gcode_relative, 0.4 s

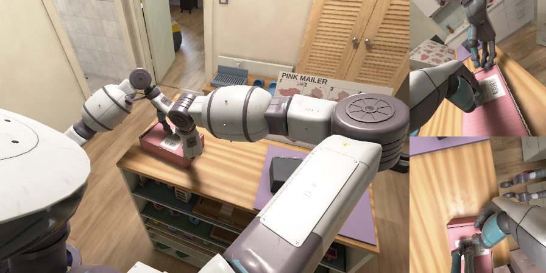R 662 63 1001, 57 54 -61, -45 -42 -79, 17, tips 22 40 153, 30 77 155, 6 77 154. L 716 154 981, 0 -3 -100, -3 100 -3, 12, tips 24 -44 151, 30 -74 153, 5 -78 153. Base. Camera 78 -266 1649, 67 29 -68, 38 -93 -3

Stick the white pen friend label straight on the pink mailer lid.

T1 G91 G1 X0.0 Y0.0 Z0.0 A0.0 B0.0 C0.0 S23.5
T2 G91 G1 X-12.5 Y9.8 Z16.3 A0.7 B-0.1 C-0.9 S21.4
T2 M100 (thumb) -0.4 4.0 0.8
T2 M100 (index) -0.1 -2.0 1.1
T2 M100 (middle) 0.0 -2.1 0.9
